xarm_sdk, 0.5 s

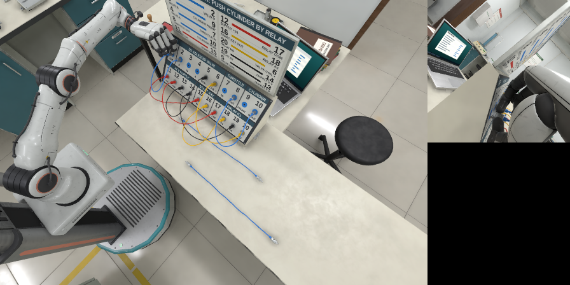R 799 71 172, -3 -59 -81, 36 -76 54, 1, tips 23 50 155, 26 81 157, 9 64 89, -15 62 79, -31 60 72. Base. Camera 399 -587 892, 24 26 -93, 65 -76 -5
arm.set_servo_cartesian([798.9, 70.5, 171.8, 146.4, 13.6, 16.1])
arm.set_gripper_position(7)
arm.move_thumb(23.4, 50.4, 155.0)
arm.move_index(26.2, 81.2, 157.1)
arm.move_middle(9.4, 64.4, 89.1)
arm.move_ring(-14.6, 61.7, 79.2)
arm.move_little(-31.5, 59.7, 71.9)
base.move(0.0, 0.0, 0.0)

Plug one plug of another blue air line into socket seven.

arm.set_servo_cartesian([799.1, 70.4, 171.6, 146.4, 13.6, 16.1])
arm.set_gripper_position(52)
arm.move_thumb(24.4, 46.0, 155.0)
arm.move_index(25.2, 87.9, 157.1)
arm.move_middle(8.4, 62.7, 102.3)
arm.move_ring(-13.9, 56.1, 89.4)
arm.move_little(-30.8, 56.5, 81.4)
